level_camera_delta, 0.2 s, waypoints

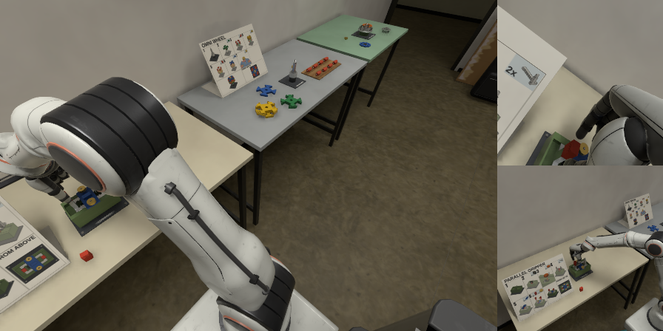R -584 607 433, 0 100 3, -72 -2 69, 21, tips 21 37 177, 21 97 178, 9 62 101, -15 58 89, -31 56 81. Base. Camera 756, 0 74 67, 100 0 0

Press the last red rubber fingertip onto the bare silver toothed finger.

R507478487499501500499t500499500i500499500m500500503r500500503l501500502
